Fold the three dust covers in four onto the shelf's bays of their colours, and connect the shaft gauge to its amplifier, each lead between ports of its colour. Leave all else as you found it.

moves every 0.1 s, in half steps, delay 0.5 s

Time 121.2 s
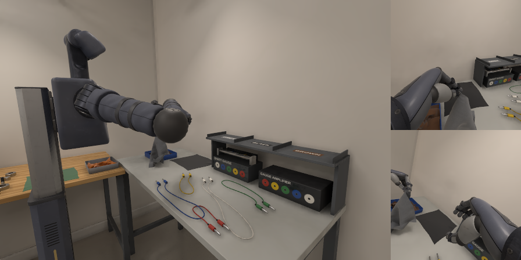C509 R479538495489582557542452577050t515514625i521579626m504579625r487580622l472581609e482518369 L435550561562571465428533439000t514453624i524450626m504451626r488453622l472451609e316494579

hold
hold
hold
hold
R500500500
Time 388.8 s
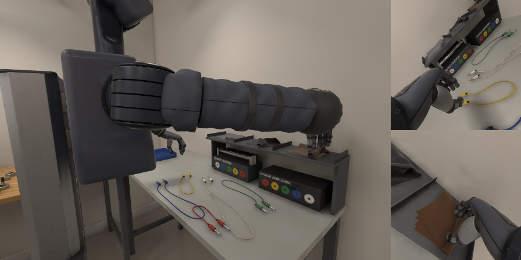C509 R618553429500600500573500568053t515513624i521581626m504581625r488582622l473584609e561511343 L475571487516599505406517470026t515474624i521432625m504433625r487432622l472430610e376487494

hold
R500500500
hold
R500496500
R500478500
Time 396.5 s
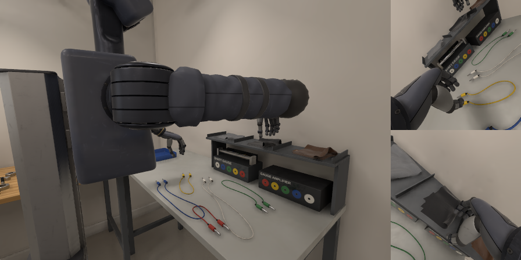C509 R580542460500600500573500568053t515512624i521581626m504581625r488582622l473584609e556503363 L475571487516599505406517470032t515479626i520425627m504440620r488436620l473431609e376487494

Lr500499497l500499496
hold
R500500494 L503500500t500495501i500511502
R498500479 L514502500504498504500t500488502i500517502
R496500460 L525504499509498508500t500487501i500515501
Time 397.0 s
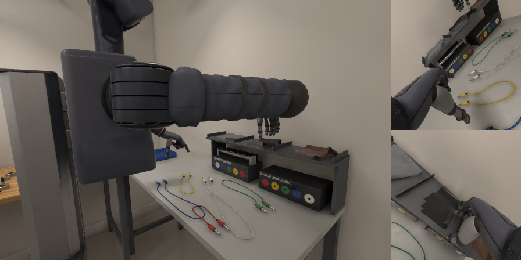C509 R580542460500600500573500568053t515512624i521581626m504581625r488582622l473584609e556503363 L475571487516599505406517470071t515512623i515394623m506456575r490461569l479462563e376487494

R499504449 L532504498510498510500t500488500i500511500
R500506445501498501500e518502443 L534506496513496510500t500490500i500511500
R497506442e517500442 L535510495514496511500t499488500i499512500
R493504441499498501500 L537512493513496512500t500488500i500511500
R493504441 L537512493513496512500t500490500i500512500
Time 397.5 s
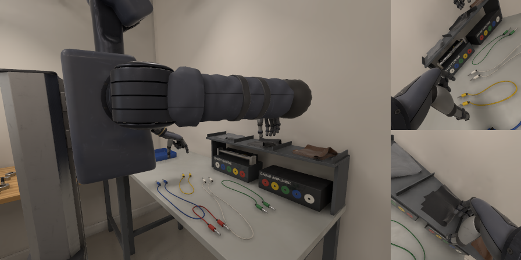C509 R579542456501600500573500568053t515512624i521581626m504581625r488582622l473584609e557503358 L478571488514599508406515470053t516502625i515410626m506456575r490460566l478461560e378492496

R494504439500498500500 L540510496516496512500t500491500i500506500
R495506435 L540512496516496512500t500491500i500506500
R495506435499498501500 L540512496515496514500t500494500i500502500
R495506435 L537514496516496515500t500497499i500509498m500500499r500500499
R498508435 L538516498517496514500t500497500i500502500m499500500
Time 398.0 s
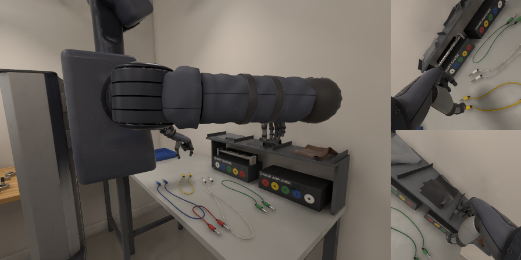C509 R578543440500600500572500569053t515512624i521581626m504581625r488582622l473584609e561504342 L487574487503598520406509468027t515484625i515427626m506456575r490460566l478461560e388517500

R502510433500498500500e495500432 L537518496516498512500t500496499i500504499
R504510432500496500500e492496429 L534518496516498509500t501489498i502509498m500500497r500499498l501500498
R504512432 L531516496516500507500t500498500i500501500m501500500r500499500l501500500
R502516433499496501500 L530516498514502505500i499495501m500500501r500500501l500500501
R504516435 L530516498513504504500t499504501
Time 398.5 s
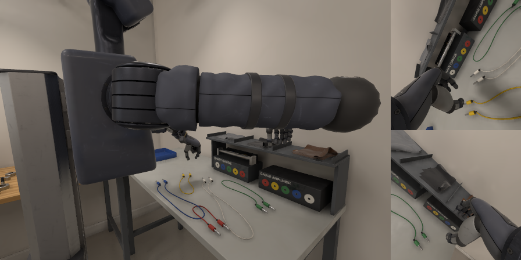C509 R577545423500600500571500570053t515512624i521581626m504581625r488582622l473584609e562507325 L497578487490594533406502465014t515476624i515436625m506456574r490460566l478461559e407537499

R507518435500496500500 L530518498513504504500
R507522435500496500500 L530520498513504504500
R507526435499496501500 L528522496513504504500
R508528439500496500500 L528524496513504504500
R508528439500496500500 L528526499513504504500
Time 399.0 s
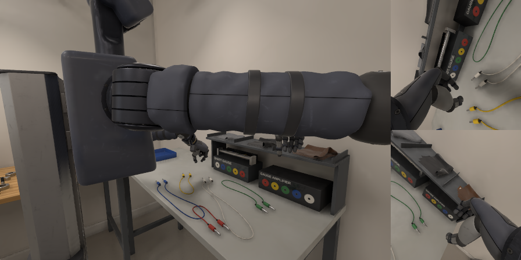C509 R578549407500600500569500572053t515512624i521581626m504581625r488582622l473584609e560507310 L504582487484588544406500465010t515471624i515436625m506456574r490460566l479461560e418545496

R508528439 L525526499511504503500
R508528442500498500500 L523524499511504503500
R508530447500496500500 L518522498510504504500
R510530452e475490465 L517520500510502504500
R511530453499498501500 L514520500509502503500
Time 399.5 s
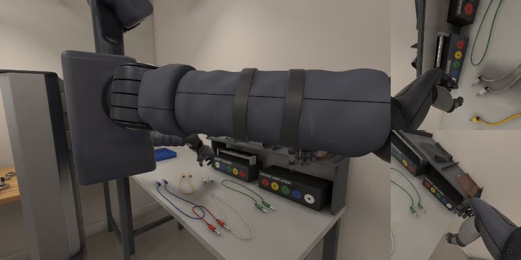C509 R580556388501600500566499575053t515512624i521581626m504581625r488582622l473584609e552509289 L513588486482581556405500469012t515473624i515434625m506456575r490460566l478461560e428551492

R511526453500498500500 L513520501510502501500
R510528457500496500500 L511522500509504503500
R509522464 L510518498507502501500
R505514480 L507510498504502501500
hold
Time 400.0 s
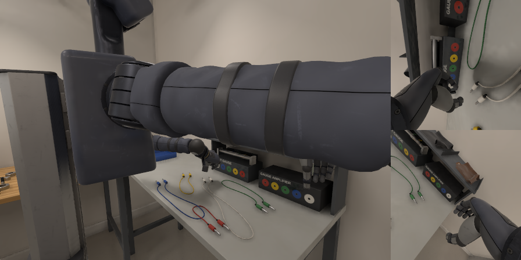C509 R583564374500600500564500577053t515512624i521581626m504581625r488582622l473584609e544508278 L518594486481574564404500471012t515473624i515434625m506456575r490460566l478461560e434553488

hold
hold
hold
hold
L500506500
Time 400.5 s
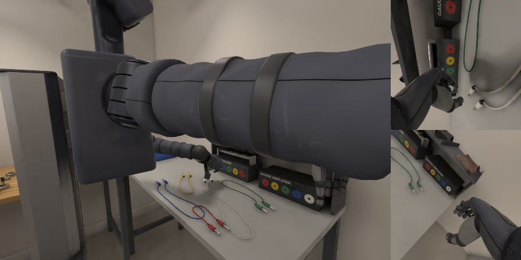C509 R584569366500600500563500578053t515512624i521581626m504581625r488582622l473584609e540507274 L521597486481570568404500473012t515473624i515434625m506456575r490460566l478461560e436555487

L500514500
L497518500
L497520500
L499522501
L500522500
L500522500
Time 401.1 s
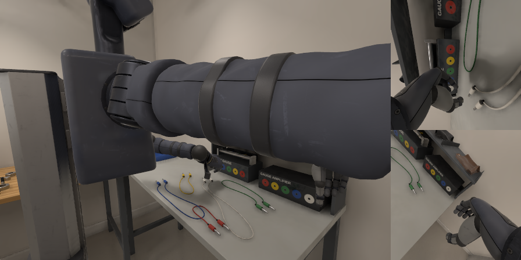C509 R584568366500600500563500578053t515512624i521581626m504581625r488582622l473584609e540507274 L521598486481571568404500473012t515473624i515434625m506456575r490460566l478461560e436555486

L499522499
L500520497
L500518497
L501510499
hold
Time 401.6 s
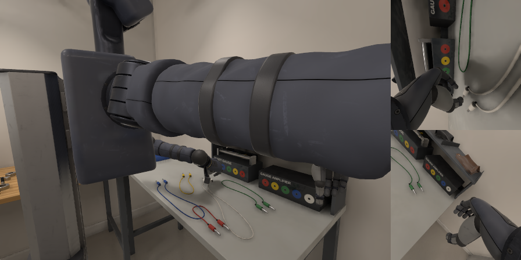C509 R584568367500600500563500578053t515512624i521581626m504581625r488582622l473584609e540507274 L520604487481571568404500473012t515473624i515434625m506456575r490460566l478461560e435557485

hold
hold
hold
hold
hold
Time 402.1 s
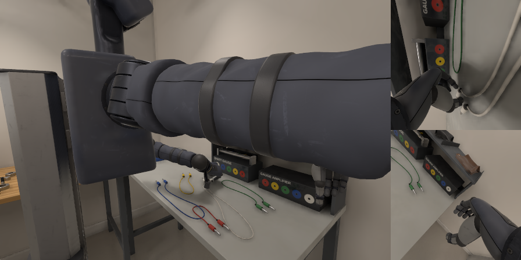C509 R584568367500600500563500578053t515512624i521581626m504581625r488582622l473584609e540507274 L520608486481571568404500473012t515473624i515434625m506456575r490460566l478461560e435558484

L499500501
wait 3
L497502497
L496506499e500496503
hold
L499502501
hold
R500500500
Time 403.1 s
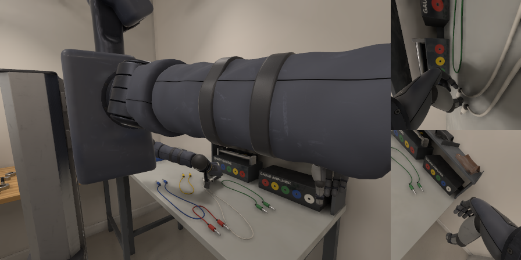C509 R584568367500600500563500578053t515512624i521581626m504581625r488582622l473584609e540507274 L520608486481571568404500473012t515473624i515434625m506456575r490460566l478461560e435558484

Lt500496500i500504500
Lt500495500
Li501505500
Lt501496500i501506500
Lt501496500i501506500
Li501507499
Lt500496500i501508499
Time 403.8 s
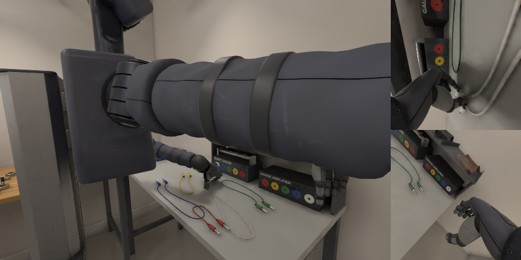C509 R584568366500600500563500578053t515512624i521581626m504581625r488582622l473584609e540507274 L520608486481571568404500473010t514471624i515435626m506456574r490460566l478461560e435558484

Lt500496499i501508498
L497498500t501485494i503518493m500500497r500500498l500500498
L499492501t503475489i505527487r500500497l501500497
L500486500i505524489m500500497
L500482500t502483494i503515494m500500497r500500497l501499497
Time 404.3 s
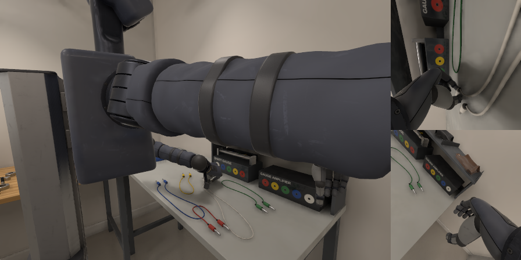C509 R584568366500600500563500578053t515512624i521581626m504581625r488582622l473584609e540507274 L520608486481571568404500473003t515466624i515439626m506456574r490460566l478461560e435558484

L500484500t502487496i502511496m500500497r500500497
L499486501m500500497r500500497l500500498
Lm500500497r500500497l500500498
Lm500500497l500500498
L500500500m500500497r500499497l500499498
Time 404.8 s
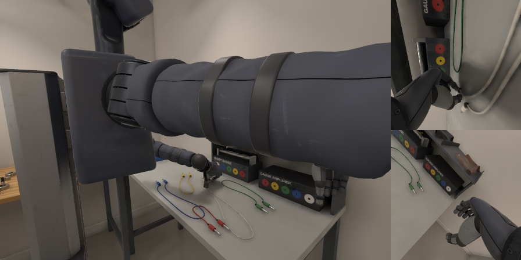C509 R584568367500600500563500578053t515512624i521581626m504581625r488582622l473584609e540507274 L520607486481571568404500474000t515465624i516443625m506456571r490460563l479461557e435557485

hold
L501498499m500500497l500499498
L500482492500504497500r499499499
L498466482501510496500
L495458476501514496500
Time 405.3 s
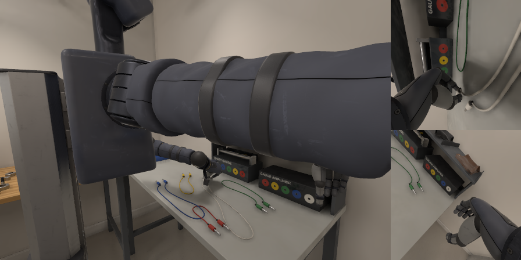C509 R584568366500600500563500578053t515512624i521581626m504581625r488582622l473584609e540507274 L519604486481571568404500473001t515465624i516442626m506456566r491460558l479460553e435557485

L495458473501514496500m500499499r500498499
L496460472500514494500
L499466469500514494500
L502476466500516494500
L503484465501518496500e500494506
L507488460501518496500e504496504
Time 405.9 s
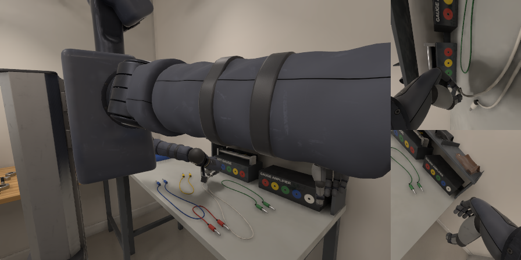C509 R584568366500600500563500578053t515512624i521581626m504581625r488582622l473584609e540507274 L519597482489571570402503481001t515465624i516442626m506456563r490458557l478459551e433555487

L512490456500518497500
L511492450498520496500
L511492445498520496500
L515494440498520496500
L518494437498520496500
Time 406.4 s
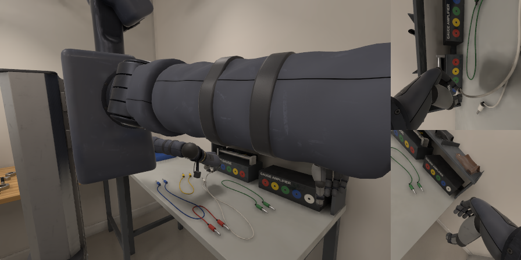C509 R584569366500600500563500578053t515512624i521581626m504581625r488582622l473584609e540508274 L520590473502571571400508496002t515465624i516442626m506455562r490457556l478459551e432554489

L518496437500522497500
L518494437500522497500e524504489
L521494437498522496500e528504488
L525494436498522496500e528506485
L529498437498522496500e531506482
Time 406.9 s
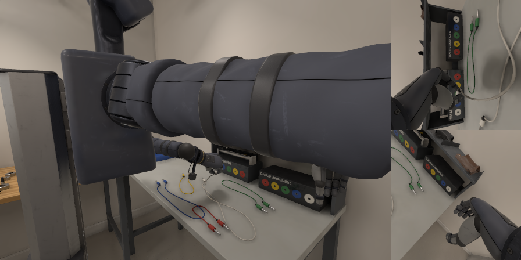C509 R584568366500600500563500578053t515512624i521581626m504581625r488582622l473584609e540507274 L524588459518571568402511514002t515465624i516442626m506455562r490457556l478459551e435556486

L535498440498522496500
L538498442498522496500
L539498444498522496500
L540502447496522496500t502486495i502513495l500499500
L540504449496520496500
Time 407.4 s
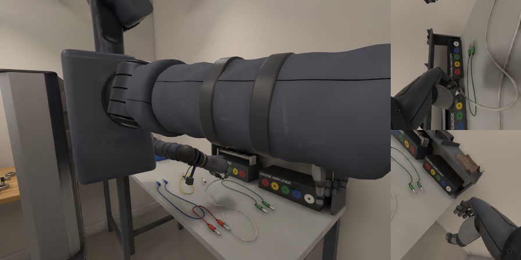C509 R584568366500600500563500578053t515512624i521581626m504581625r488582622l473584609e540507274 L531587441533570563407515533002t515465624i516442626m506455562r490457556l478459551e443558482

L541502448496518496500e536498482
L544502445497518494500t502487496i502512496e539496479
L545502449497518494500t502486495i502513495
L544500454496518496500
L541502456496518496500t503483494i503516494
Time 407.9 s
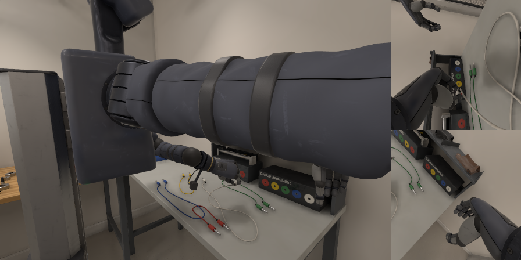C509 R584568366500600500563500578053t515512624i521581626m504581625r488582622l473584609e540507274 L542587426548570553416519551001t515465624i516442626m506455562r490457556l478458551e451559476

L541506456496518496500t503481493i503519493
L540508458496518496500t503478491i504522491
L539508462496518496500t503476490i504524490
L542510471496514496500t504473488i505526488e529490484
L546512477497510497500
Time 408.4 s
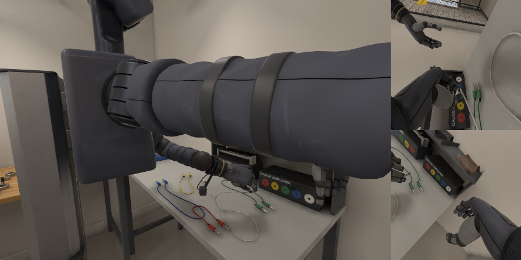C509 R584568366500600500563500578053t515512624i521581626m504581625r488582622l473584609e540507274 L554587412558569543426523563001t515464624i516441625m506455562r490457556l478458551e461558471

L555518486500508497500i503527487
L559524490499508499500
L562522495497508497500
L559520501497508497500
L553520511497506497500
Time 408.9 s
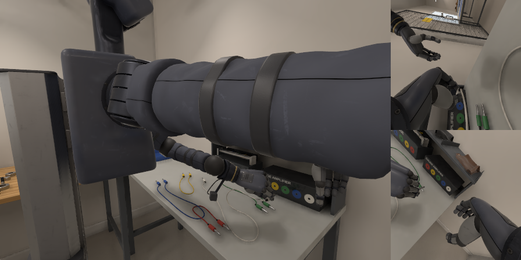C509 R584569366500600500563500578053t515512624i521581626m504581625r488582622l473584609e540507274 L566590401566568532437528572000t516464624i517442626m506455562r490457556l478458551e468556465

L547516520499506499500
L542514526
L539510529t504476490i504524489
L535510530t503484494i502517494
L535506527t502489496i501512496
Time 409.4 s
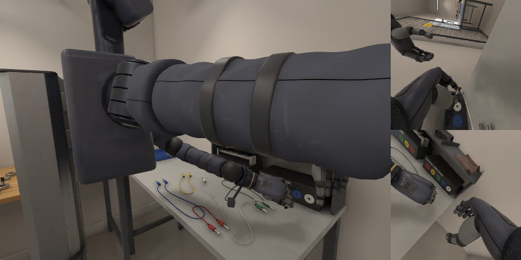C509 R584568366500600500563500578053t515512624i521581626m504581625r488582622l473584609e540507274 L582596400569567526442530576000t516464624i516442626m506455562r490457556l478458551e476554457

L533506526i502512496
L530504523
L517502514
L506498505
hold
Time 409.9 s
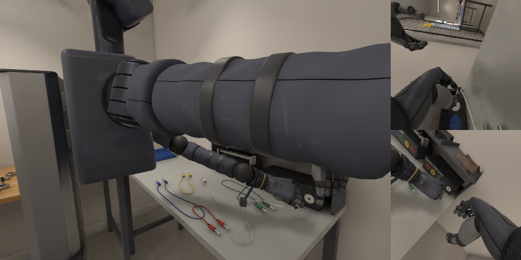C509 R584568366500600500563500578053t515512624i521581626m504581625r488582622l473584609e540507274 L593599407570567524444530577001t516464624i516441626m506455562r490457556l478458551e481551454

hold
hold
R516506501500492500500
R533512501500484500500
R545516499500480500500
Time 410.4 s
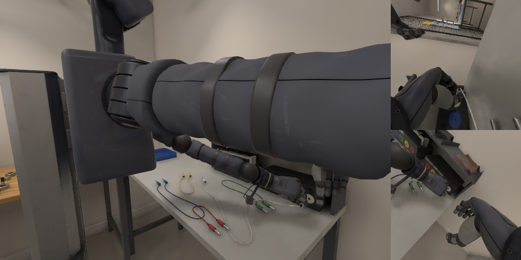C509 R584569366500600500563500578053t515512624i521581626m504581625r488582622l473584609e540507274 L598600411570567524444530577001t517464624i516441626m506455562r490457556l478458551e484549452

R551518499500478500500
R554520499500476500500
R555520497500476500500
R559520496500476500500
R564522497501474499500
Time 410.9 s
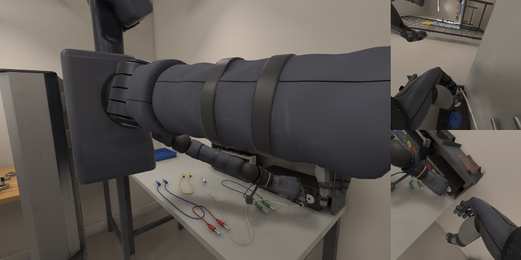C509 R589570366500600500557500582053t515512624i521581626m504581625r488582622l473584609e542508276 L598600411570567524444530577001t517464624i516441626m506455562r490457556l478458551e483549452

R562526498501472499500 Lt500489496i502513495
R557528498499474499500
R554524499499476499500
R552518500500478497500
R545516499500480497500
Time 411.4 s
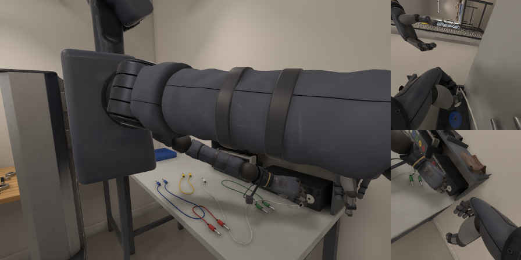C509 R604576366499600500537500593053t515512624i521581626m504581625r488582622l473584609e548513285 L598600411570567524444530577001t517464624i516441626m506455562r490457556l478458551e483549452

R538514498499482499500
R523508497500488500500
hold
L499500499
hold
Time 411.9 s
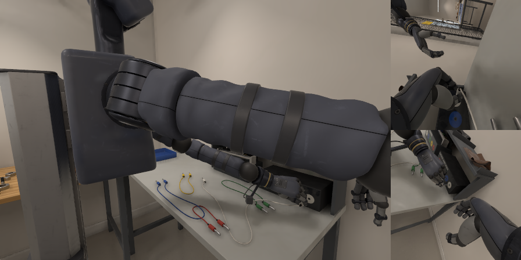C509 R619582365500600501515500599053t515512624i521581626m504581625r488582622l473584609e555519300 L598600411570567524444530577001t516465624i516442625m506455562r490457556l478458551e483549452

hold
L503500503
L506498503
L507496504
L507498504
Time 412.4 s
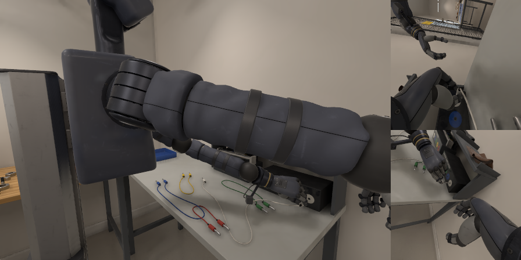C509 R623583365500600501508499600053t515512624i521581626m504581625r488582622l473584609e556520305 L598600410570567524444530577001t516465624i516442625m506455562r490457556l478458551e483549452

L507498504
L507500504
L504500501
hold
hold
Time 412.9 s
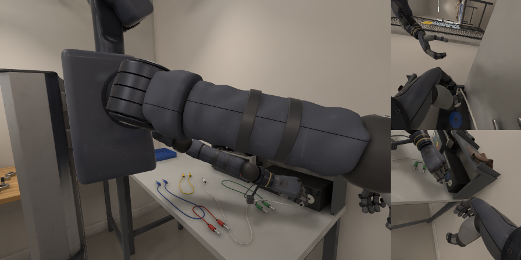C509 R623583365500600500508500600053t515512624i521581626m504581625r488582622l473584609e556520305 L599599411570567524444530577001t516465624i516442625m506455562r490457556l478458551e484548451

hold
L500500503
L502500504
L504500504
hold
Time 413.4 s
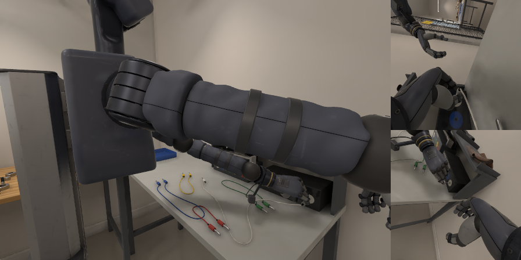C509 R623583365500600500508500600053t515512624i521581626m504581625r488582622l473584609e556520305 L601599411570567524444530577001t516465624i516442625m506455562r490457556l478458551e485547450

L503498503
L504498504
L506498505
L504500504t499488496i502512496
L504500504
L503500503
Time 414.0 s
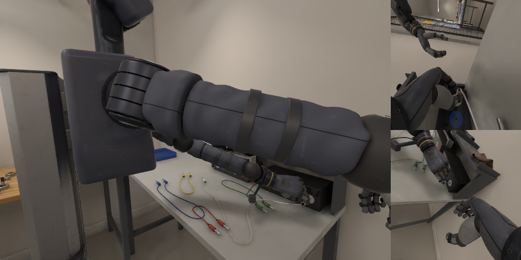C509 R623583365500600500508500600053t515512624i521581626m504581625r488582622l473584609e556520305 L601600412570567524444530577001t516465624i516442625m506455562r490457556l478458551e486547449

hold
hold
L503498500
L506498503
L506500505
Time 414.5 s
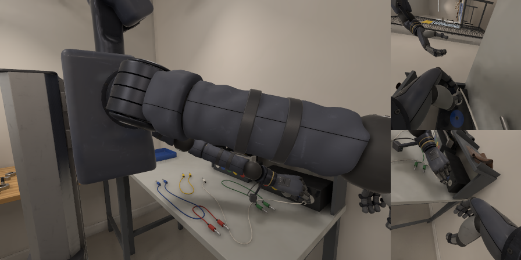C509 R623583365500600500508500600053t515512624i521581626m504581625r488582622l473584609e556520305 L603599413570567524444530577001t515465623i516441626m506455562r490457556l478458551e486546449

L507500507t501487496i502514495
L509500508t501484495i503517494
L510500510t501481493i503519492
L512500511t501478491i504521491
L513500512t501475490i505523490
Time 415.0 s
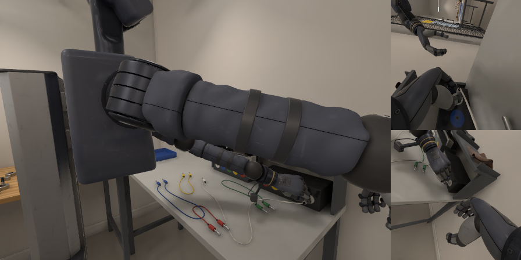C509 R623583365500600500508500600053t515512624i521581626m504581625r488582622l473584609e556520305 L603599414570567524444530577001t515465623i516441626m506455562r490457556l478458551e487546448

R503502503 L510502512t501473488i505525488
L507500510
R501500501 L509500508
hold
hold
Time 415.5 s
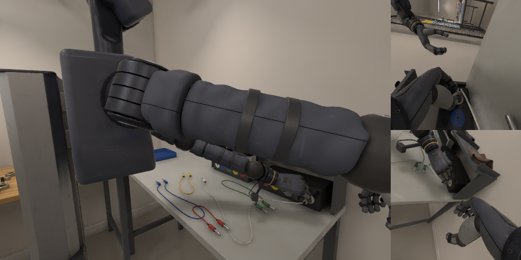C509 R623583365500600500508500600053t515512624i521581626m504581625r488582622l473584609e556520305 L605599415570567524444531577001t516465624i516443625m506455562r490457556l478458551e488544446

hold
L509500508
L510500510
L513500510
L514500511
R503504500 L516500512
hold
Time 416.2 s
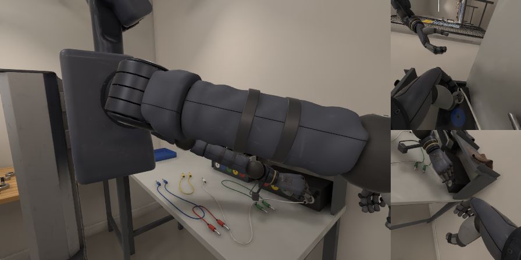C509 R623583365500600500508500600053t515512624i521581626m504581625r488582622l473584609e556520305 L605599415570567524444531577001t517465624i516443625m506455562r490457556l478458551e489544446

L513502512
Lt501473489i505525488
hold
hold
L513502512t501468485i506529484
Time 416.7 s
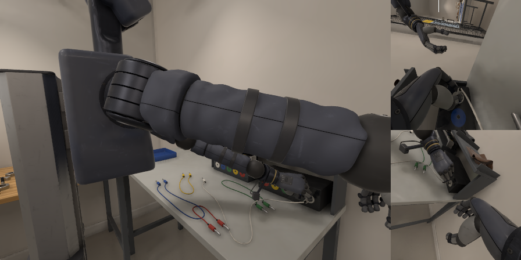C509 R623583365500600500508500600053t515512624i521581626m504581625r488582622l473584609e556520305 L606599415570567524444531577001t517466624i516444625m506455562r490457556l478458551e489543445

Lt501466484i506530484
L515504514i506530483
hold
L515504514
R504502504 L512504514
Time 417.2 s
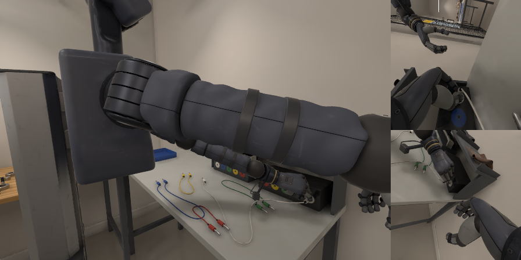C509 R623583365500600501508499600053t515512624i521581626m504581625r488582622l473584609e556521305 L606599415570567524445531577001t519466624i516445624m506455562r490457556l478458551e490543445

R503502503
hold
L510506512
L510506512501498499500
hold
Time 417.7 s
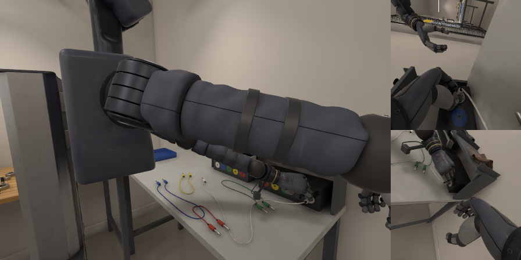C509 R623583365500600500508499600053t515512624i521581626m504581625r488582622l473584609e556520305 L607599416570567524444531577001t519466624i517445624m506455562r490457556l478458551e490543444

hold
L504506507
L500506503
L500506503
L500504503
hold
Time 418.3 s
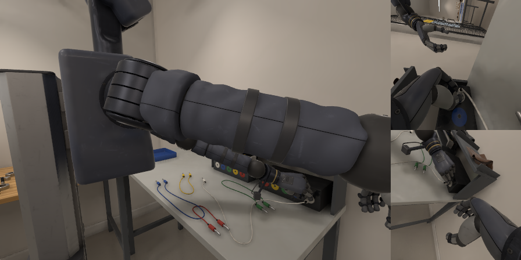C509 R623583365500600501508499600053t515512624i521581626m504581625r488582622l473584609e556520305 L607599416571567524445531577001t519466624i517445624m506455562r490457556l478458551e490543443

hold
Lt501474489i504523489
Lt500491497i501508497
Lt500501500i500499500
Lt500502500i500498500
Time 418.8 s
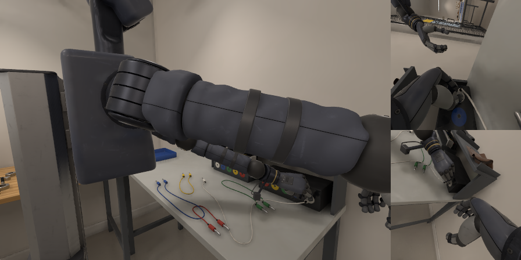C509 R623583365500600500508500600053t515512624i521581626m504581625r488582622l473584609e556521305 L607599416571567524444531577001t518466624i517445625m506455562r490457556l478458551e489544444

Lt500503500i500497500
Lt500504500i500497500
R500500500 Lt499503500i499495500m500501505r500502503l501502503
L499500501t498502500i499495500m500501504r500503504l500501503
Lt498500500m500501508r500502507l500501504
L499500499m500500505l500501502
Lm500499504r500501503l501502504
Lt499500500m500500502r500500502l501501504
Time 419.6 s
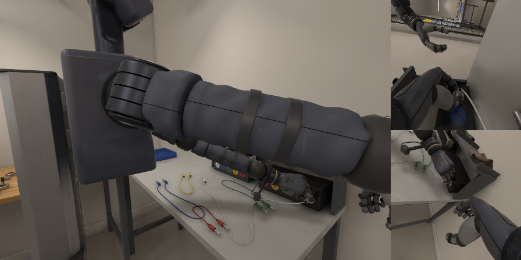C509 R623584365500600500508500600053t515512624i521581626m504581625r488582622l473584609e556521305 L607600416570567525444531577008t518471624i516440625m506455562r490457556l478458551e489544444

L500498500m500500502r500500502l501501503
Lm500500502r500500502l500500502
L499500499501500499500m500500502
L496502499504498496500r500500501
L493502496504496493500m500500501
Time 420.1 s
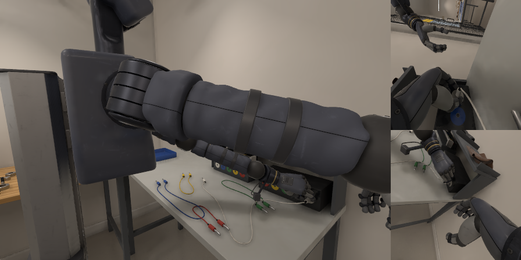C509 R623583365500600500508500600053t515512624i521581626m504581625r488582622l473584609e556521305 L607600416570567525444531577011t516472624i515435625m506456571r490460564l479461557e489544444

L493502496505494491500
L494500495505494491500
L494500495507496493500
L494500495505496494500
L494500497504496493500
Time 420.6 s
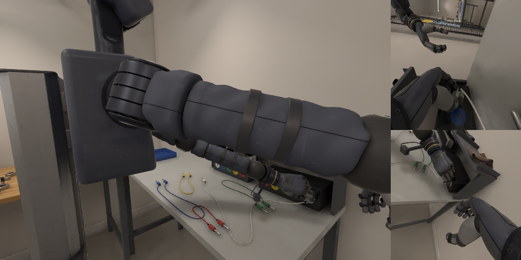C509 R623584365500600500508500600053t515512624i521581626m504581625r488582622l473584609e556521305 L606600416571565526444530577011t515472624i515435625m506456574r490460566l478461560e487547443

hold
hold
hold
hold
L500500503t500496500i500502500
